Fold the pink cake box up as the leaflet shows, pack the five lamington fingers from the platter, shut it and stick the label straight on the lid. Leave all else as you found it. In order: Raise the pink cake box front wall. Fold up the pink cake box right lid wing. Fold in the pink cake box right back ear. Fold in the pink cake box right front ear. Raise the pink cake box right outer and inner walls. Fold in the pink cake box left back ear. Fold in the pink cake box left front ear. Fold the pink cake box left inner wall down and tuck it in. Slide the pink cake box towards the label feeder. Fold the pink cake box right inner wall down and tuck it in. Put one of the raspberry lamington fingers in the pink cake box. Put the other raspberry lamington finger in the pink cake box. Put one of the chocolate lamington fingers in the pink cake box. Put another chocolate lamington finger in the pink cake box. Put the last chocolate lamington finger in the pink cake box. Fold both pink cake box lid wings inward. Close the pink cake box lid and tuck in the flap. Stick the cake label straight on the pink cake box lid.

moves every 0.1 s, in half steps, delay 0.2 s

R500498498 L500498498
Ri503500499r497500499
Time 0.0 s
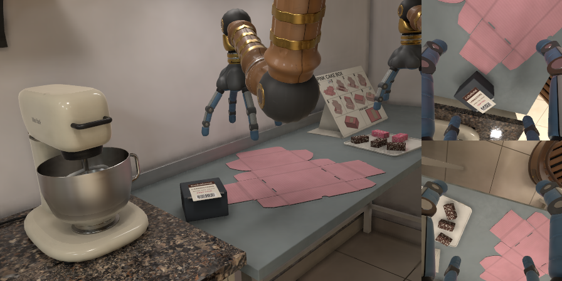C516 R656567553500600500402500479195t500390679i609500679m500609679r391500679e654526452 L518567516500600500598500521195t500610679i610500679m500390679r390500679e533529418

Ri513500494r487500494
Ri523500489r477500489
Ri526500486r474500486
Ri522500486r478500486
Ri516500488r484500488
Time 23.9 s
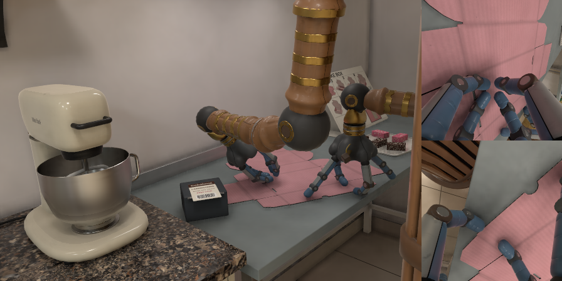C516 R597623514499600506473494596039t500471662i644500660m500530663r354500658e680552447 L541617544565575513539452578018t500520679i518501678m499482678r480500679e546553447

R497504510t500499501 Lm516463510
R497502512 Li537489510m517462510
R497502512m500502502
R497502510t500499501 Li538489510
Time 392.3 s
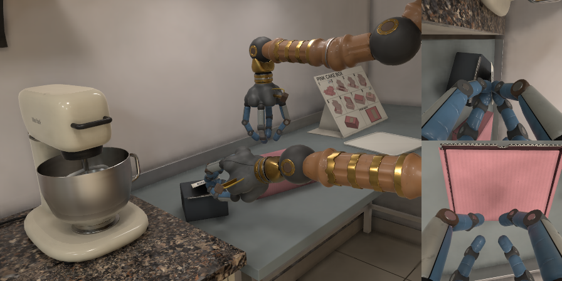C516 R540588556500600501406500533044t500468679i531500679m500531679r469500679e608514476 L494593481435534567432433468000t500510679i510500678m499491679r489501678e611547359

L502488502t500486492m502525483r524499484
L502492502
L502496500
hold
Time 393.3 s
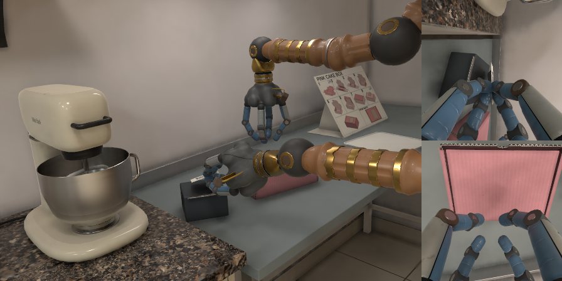C516 R540588556500600501406500533044t500468679i531500679m500531679r469500679e608514475 L493590481435534567433433468000t500510679i510500678m500491679r489501678e611547359

Lt500486492i479501486m503526482
hold
hold
hold
hold
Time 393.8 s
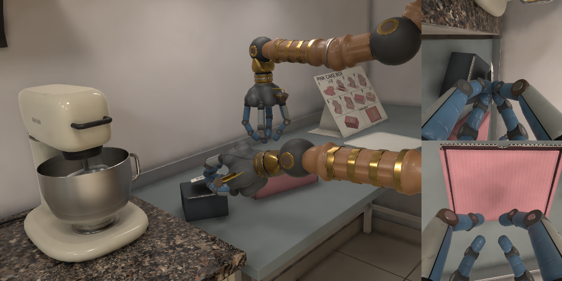C516 R540588556500600501406500533044t500468679i531500679m500531679r469500679e608514475 L494590481435534567433433468000t500510679i511500678m500491679r489501678e611547359

Le486498495
L506496502
L512486503498498500500r525498483
L522478505496496502500
L537476512496496504500
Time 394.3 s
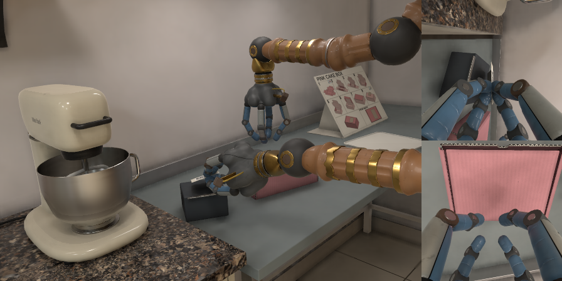C516 R540588556500600501406500533044t500468679i531500679m500531679r469500679e608514476 L494590481435534568432433468000t500510679i511500678m500491679r489501678e610547358

L547478519496494504500
L556482526494494504500
L560488534494494502500i478501485m503528480r527498480
L561490542496494502500
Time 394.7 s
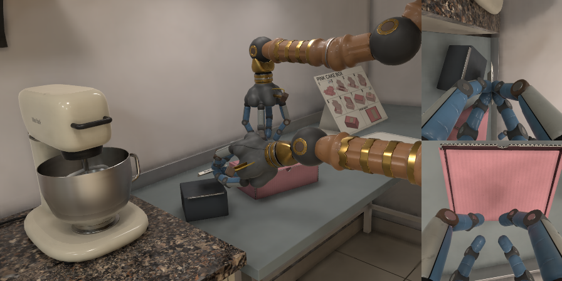C516 R540588556500600501406500533044t500468679i531500679m500531679r469500679e608514476 L501585483432535564435431468000t500510679i511500678m500491679r489501678e619547362

L559490548496494504500t500487492i479501487m503526482r525498482
L559492552494494504500i477500485
L560496554494494504500
L558498554496494504500r522499485e521502539
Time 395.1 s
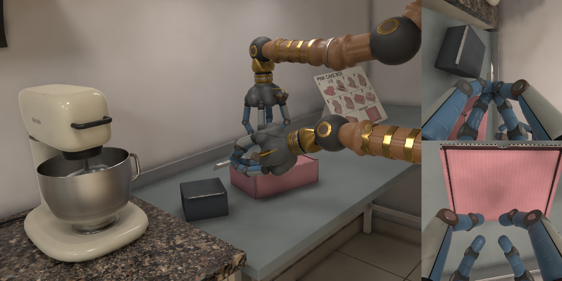C516 R540588556500600501406500533044t500468679i531500679m500531679r469500679e608514476 L513583492428536559438428468000t500510679i511500678m500491679r489501678e631548370

L557498552496494502500e502504526
L559498550494494502500e487508519
L559500548494496504500m500524483e475512514
L557500548496494504500
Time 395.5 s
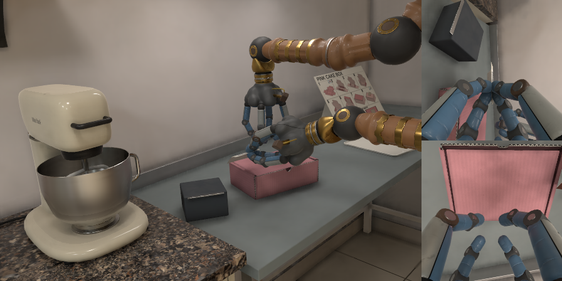C516 R540588556500600501406500533044t500468679i531500679m500531679r469500679e608514476 L525583504424536554442425468000t500510679i511500678m500491679r489501678e636548378

L557502548496494504500
L555502549494494504500
L553504549494494502500
L551504551494494502500
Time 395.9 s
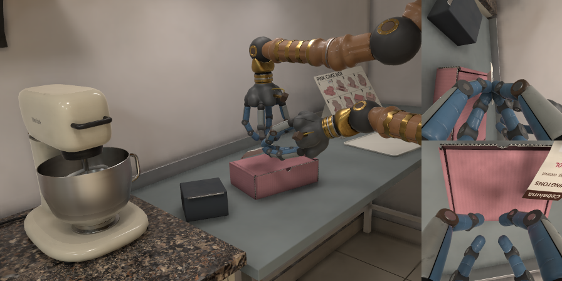C516 R540588556500600501406500533044t500468679i531500679m500531679r469500679e608514475 L537583514421535550446423468000t500510679i510500678m499491679r489501678e632551383

L551506551494494504500
L545508551
L537510548496496502500
L528510538t500485491i474500482m501528480r526499482
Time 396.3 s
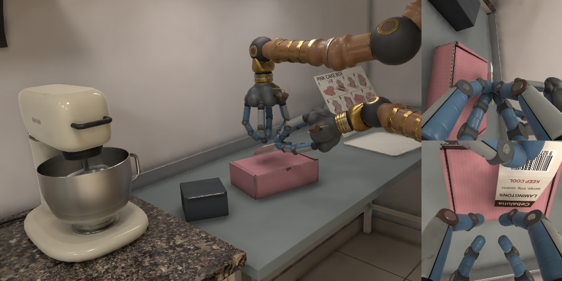C516 R540588556500600501406500533044t500468679i531500679m500531679r469500679e608514475 L548584525417535544450420469000t500510679i510500678m499491679r489501678e624553392

L520510527t500483489i471500479m501531477r529499479
L511506513t500484491i473500481m501529479r527499481
L506500504t500488493i478500485m501525483r523499485
Li477500485
